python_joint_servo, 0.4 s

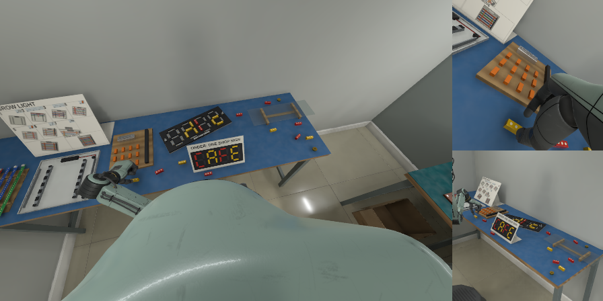R joints -52 17 98 -32 -93 50, 501 387 55, 1 -1 -100, 99 -11 1, 12, tips 19 34 149, 21 78 150, 7 53 89, -13 49 80. Torso joints 635. Base. Camera 95 -17 799, 50 -14 -86, -26 -96 0
arm.servo_j([-0.914, 0.302, 1.709, -0.551, -1.622, 0.881])
arm.gripper.move(0.012)
arm.move_thumb(0.019, 0.034, 0.149)
arm.move_index(0.021, 0.078, 0.150)
arm.move_middle(0.007, 0.053, 0.089)
arm.move_ring(-0.013, 0.049, 0.080)
torso.move(0.635)
base.move(0.000, 0.000, 0.000)

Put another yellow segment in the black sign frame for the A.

arm.servo_j([-0.920, 0.282, 1.653, -0.549, -1.559, 0.929])
arm.move_ring(-0.013, 0.049, 0.079)
